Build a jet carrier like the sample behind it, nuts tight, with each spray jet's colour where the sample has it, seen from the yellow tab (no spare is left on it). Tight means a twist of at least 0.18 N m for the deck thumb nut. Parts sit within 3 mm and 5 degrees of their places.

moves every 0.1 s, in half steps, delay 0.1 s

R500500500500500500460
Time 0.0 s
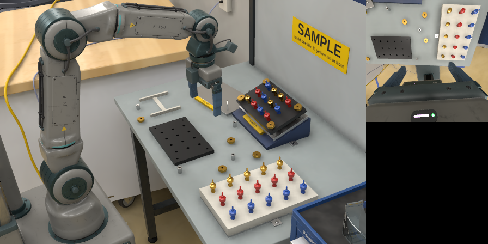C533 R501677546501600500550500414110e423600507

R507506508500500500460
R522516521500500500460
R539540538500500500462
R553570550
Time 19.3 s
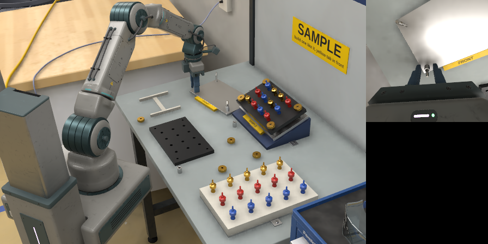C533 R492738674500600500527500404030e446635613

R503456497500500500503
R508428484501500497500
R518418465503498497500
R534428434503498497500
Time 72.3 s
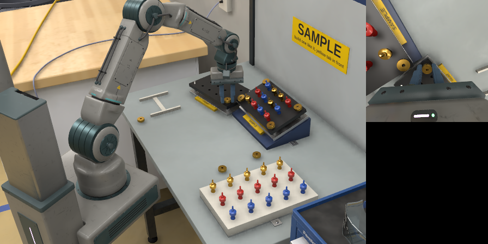C533 R521729634500600500400500499024e460623589

R497500503500404500508
R499500503500382500500
R502500499500382500500
R502500499500384500500
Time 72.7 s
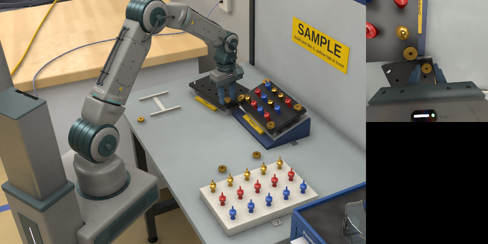C533 R520729635501600500421500438032e463623586

R500498500501384502500
R499498498501384502500
R501500497500384500500e528502469
R502500499500384500500
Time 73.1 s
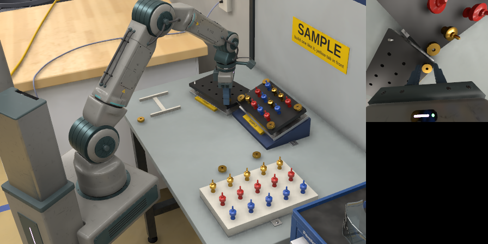C533 R520729635500600500483500402032e468623581

R500500500500398500468
R500500500500476500500
R498500501500562500500
R498500501500608500500
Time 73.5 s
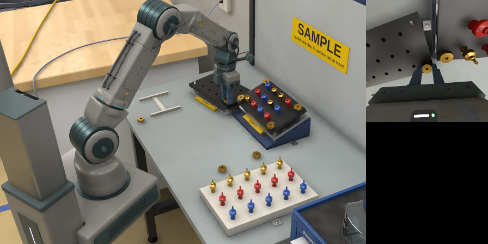C533 R521729634500600500534500406025e472623577

R498500501500616500500
R500500500500618500500
R500500500500618500500
R500500500500616500500
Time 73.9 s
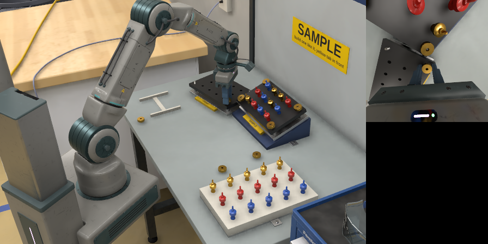C533 R521729634500600500453500412025e467623582

R500500500500616500500
R500500500500616500500
R500500500500608500500
R500500500500570500500
